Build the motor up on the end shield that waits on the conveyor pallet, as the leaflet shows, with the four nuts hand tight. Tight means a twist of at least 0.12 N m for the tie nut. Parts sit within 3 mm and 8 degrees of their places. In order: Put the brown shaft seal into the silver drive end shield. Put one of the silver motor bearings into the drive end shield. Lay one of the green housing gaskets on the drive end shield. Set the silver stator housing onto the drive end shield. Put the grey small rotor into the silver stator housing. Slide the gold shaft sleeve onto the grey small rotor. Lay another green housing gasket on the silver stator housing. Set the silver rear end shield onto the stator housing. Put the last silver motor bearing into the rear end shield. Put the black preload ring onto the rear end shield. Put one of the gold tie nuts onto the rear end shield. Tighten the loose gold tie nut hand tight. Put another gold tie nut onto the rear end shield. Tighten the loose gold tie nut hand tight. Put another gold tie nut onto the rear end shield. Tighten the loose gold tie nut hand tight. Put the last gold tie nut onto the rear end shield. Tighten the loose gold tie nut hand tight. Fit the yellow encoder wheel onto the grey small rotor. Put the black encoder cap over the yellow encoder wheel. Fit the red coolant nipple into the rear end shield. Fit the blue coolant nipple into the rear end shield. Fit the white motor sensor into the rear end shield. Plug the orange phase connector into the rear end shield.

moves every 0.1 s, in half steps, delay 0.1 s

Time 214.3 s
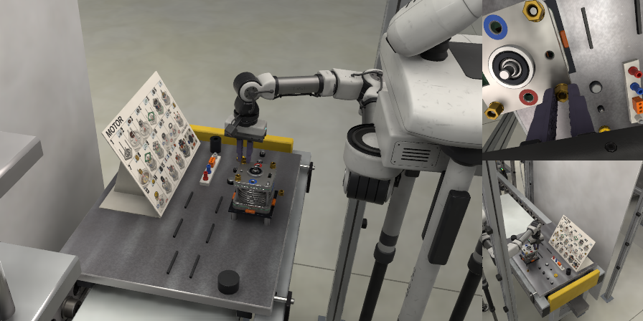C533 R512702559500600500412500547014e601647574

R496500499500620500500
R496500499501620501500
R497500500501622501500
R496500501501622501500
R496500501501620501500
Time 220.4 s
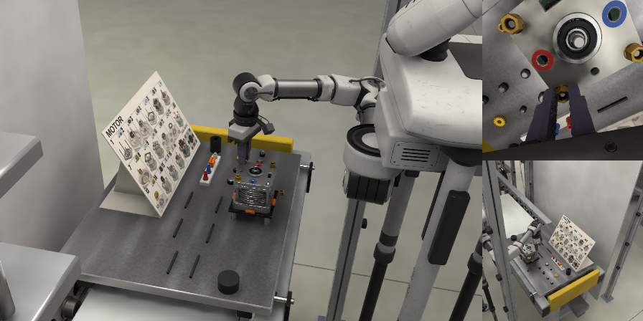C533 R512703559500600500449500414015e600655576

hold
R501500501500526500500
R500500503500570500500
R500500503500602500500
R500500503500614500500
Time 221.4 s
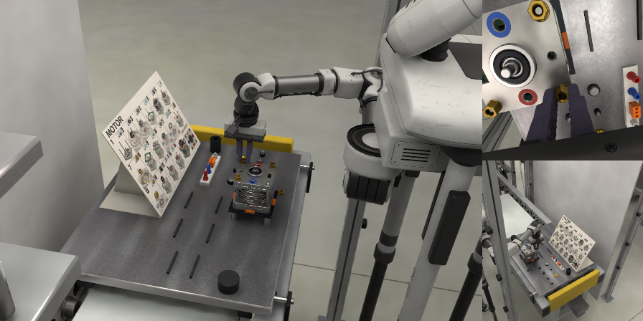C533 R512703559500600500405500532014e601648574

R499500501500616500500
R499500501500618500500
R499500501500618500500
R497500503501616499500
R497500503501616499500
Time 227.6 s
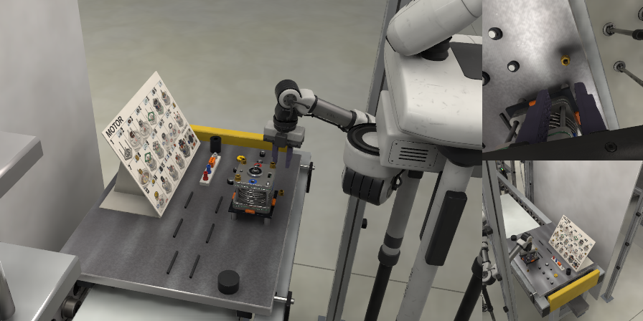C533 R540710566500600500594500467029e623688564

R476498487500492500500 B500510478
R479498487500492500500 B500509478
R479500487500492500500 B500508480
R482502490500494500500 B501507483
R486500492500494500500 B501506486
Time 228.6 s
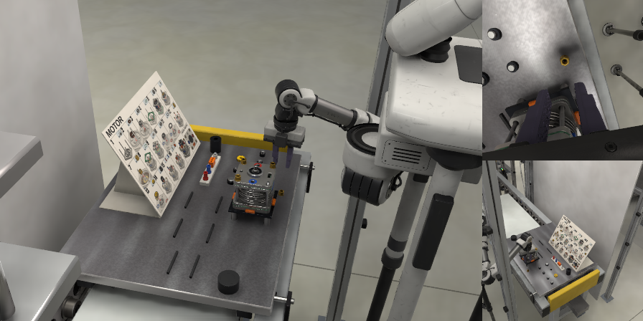C533 R540710566500600500594500466029e623686564

hold
hold
hold
R506520503e516492493
R510538504e530484487
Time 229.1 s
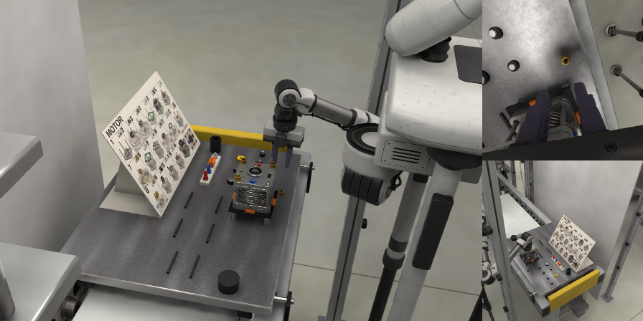C533 R540710566500600500594500467029e623686564

R511542506500502500500e535474487
R510536504e527474490
R506522503e517482494
hold
R500500500
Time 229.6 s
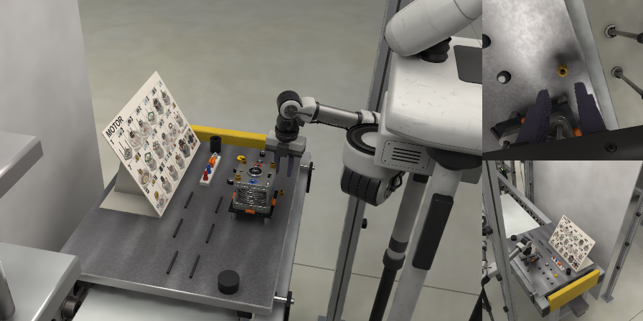C533 R542719567500600500594500466029e630681562

hold
R500496500500498500500
R500482500500486500500e501470504
R499466501500470500500e507436507
R499470501500444500500e513418504
R500482500499422501500e508448500
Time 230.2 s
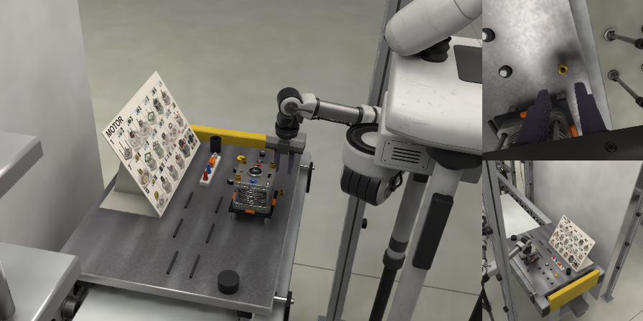C533 R542715567500600500597500476029e630675563

R501492499499412501500e506466497
R501496501500410500500e507464499
R501498501500408500500
R501500499500408500500
R500502500500410500500
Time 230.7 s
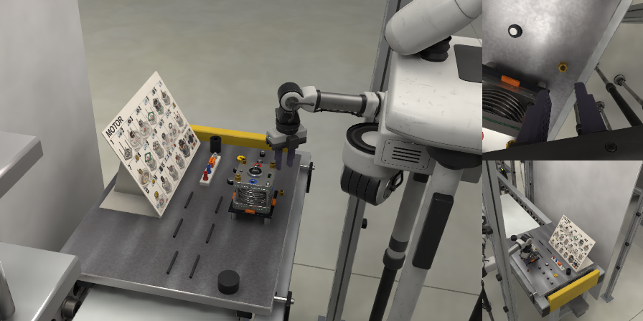C533 R543713567500600500586500550029e632663562

R500506500500410500500
R500510500500408500500
R500514500500408500500
R500524500500414500500
R501536501499424501500
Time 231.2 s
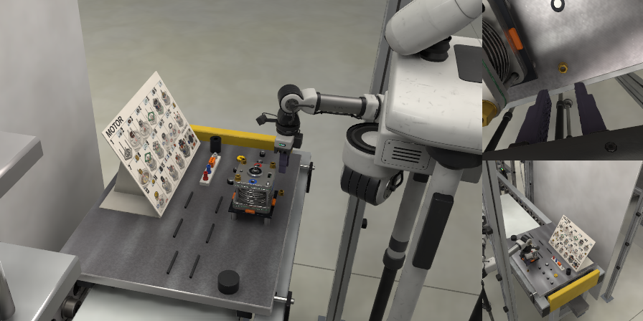C533 R543715567501600500514500599029e632666562

R500548500499454501500
R501552501500482500500e504532496
R500536500
hold
R500500500
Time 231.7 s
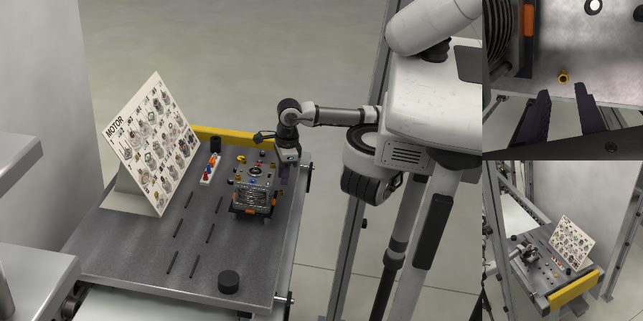C533 R543725568500600500485500599029e632672561

hold
R500504500
R500530500500502500500
R501556499
R501560499500502500500
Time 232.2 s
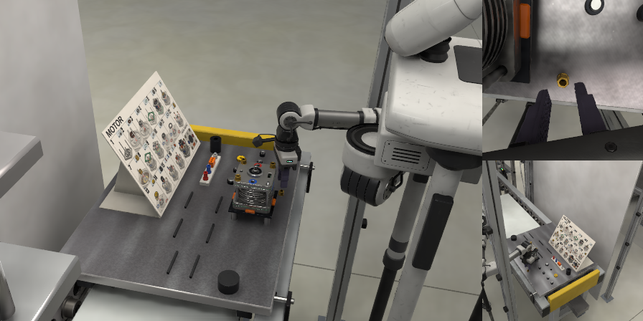C533 R543729568500600500486500599029e633673561

R500546500
R500526500
hold
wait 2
R500500500500500500471
hold
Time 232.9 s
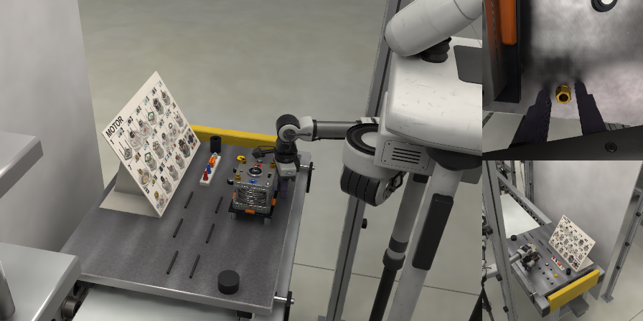C533 R543738567500600500487500599029e633677560

hold
hold
hold
hold
hold
R501470501
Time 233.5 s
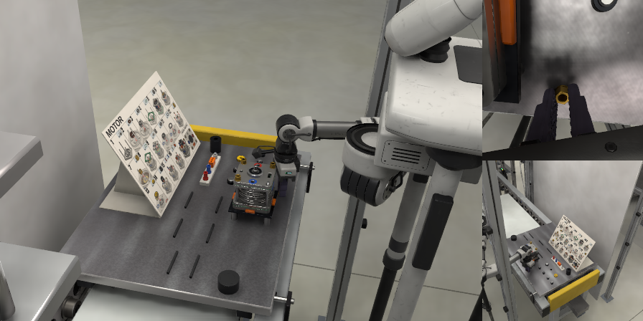C533 R543738567500600500487500599014e633677560

R501436499e503474503
R499406499e499458507
R497394497500496500500e490450510
R496388496500480500500e490444510
R494390489500462500500e490426507
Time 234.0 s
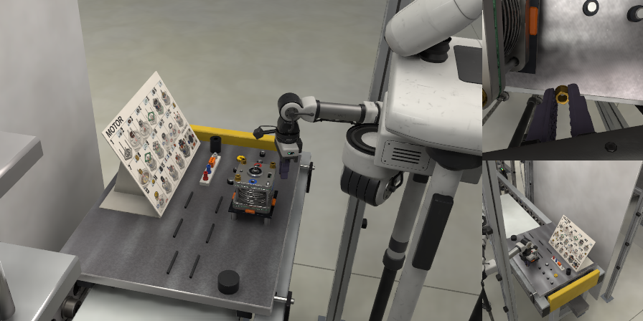C533 R542715567500600500481500598014e632666562

R490402476500440500500e490416504
R487416468500422500500e484430504
R486436463499410499500e483440503
R486452463499408499500e479464507
R486466463500408500500e482478507
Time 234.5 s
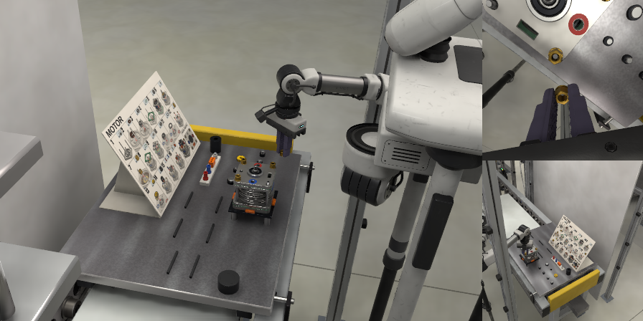C533 R539694559500600500423500564014e628650563

R484472465500406500500e483472506
R484480465500406500500e480484509
R486486463500408500500e477488509
R486492463499408499500e477486509
R484494465499408499500e472498514
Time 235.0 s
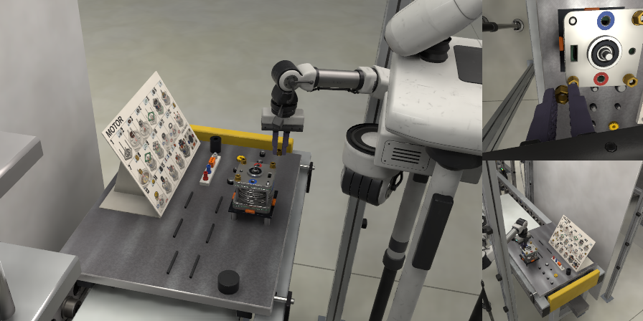C533 R535689549500600501401500485014e623645565

R484500465500408500500e470506516
R486504463500408500500e475496511
R486508463500408500500e470502513
R486514463500408500500e463526520
R486520463500406500500e461538523
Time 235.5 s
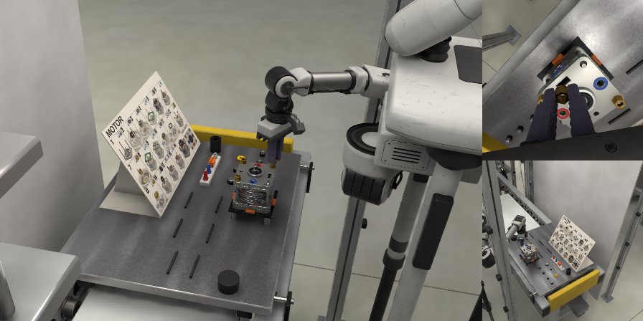C533 R531691540500600501445500416014e615647570

R484526465500410500500
R487534470500432500500
R491538480500456500500
R496528490500478500500
hold
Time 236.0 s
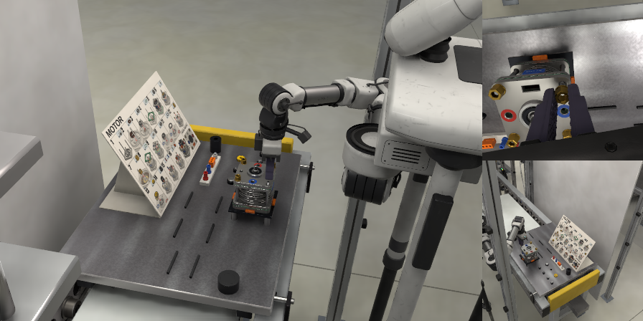C533 R528698533500600500495500400014e608655573

hold
hold
R500506503
R500514503
R500518503
R500516500
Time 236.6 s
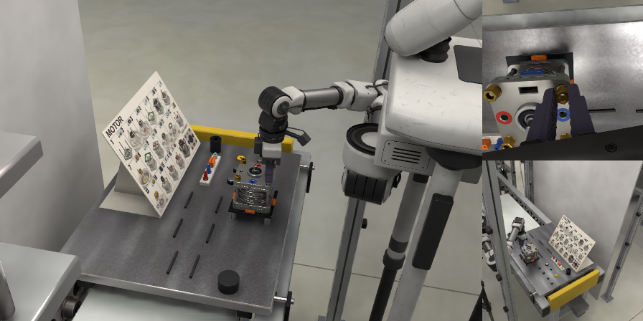C533 R528701533500600501496501400014e608658574

hold
hold
R500502500500546500500
R500502500500592500500
R500502500500614500500
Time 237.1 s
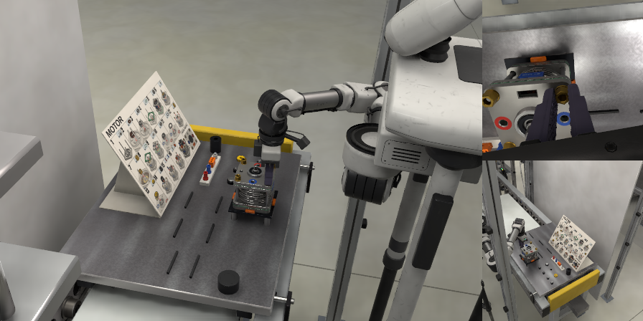C533 R528702534500600501485501401014e608657573

R500502500500616500500
R500502500500618500500
R500502500500618500500
R500502500499616501500
R501502501499616501500e511452483
